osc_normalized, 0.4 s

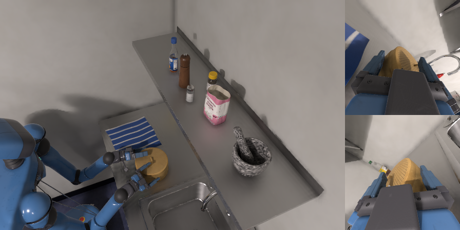R 642 -99 97, 94 34 -1, 26 -72 -64, 94. L 645 54 97, 99 -17 0, -13 -75 64, 94. Camera 447 -878 1401, 26 64 -72, 92 -38 0

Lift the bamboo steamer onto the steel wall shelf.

[-0.001, -0.003, 0.120, 0.000, 0.000, 0.000, -1.00, 0.000, 0.002, 0.121, 0.000, 0.000, 0.000, -1.00]
